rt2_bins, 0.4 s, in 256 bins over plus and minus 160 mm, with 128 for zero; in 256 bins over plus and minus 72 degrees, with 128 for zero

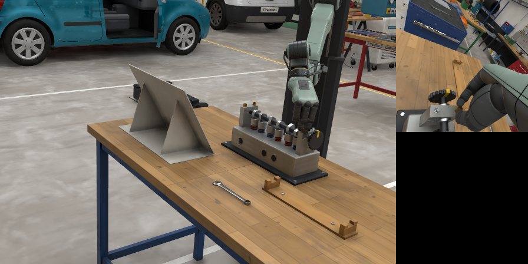R 798 -27 1041, 1 1 -100, 96 28 1, 1, tips 13 41 148, 22 69 150, 8 54 76, -14 52 67. Base. Camera 2314 -58 1549, -92 -20 -35, -23 97 7

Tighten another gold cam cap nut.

0 128 128 128 128 128 128 240 129 124 128 128 132 128 128 128 128 128 127 129 128 128 128
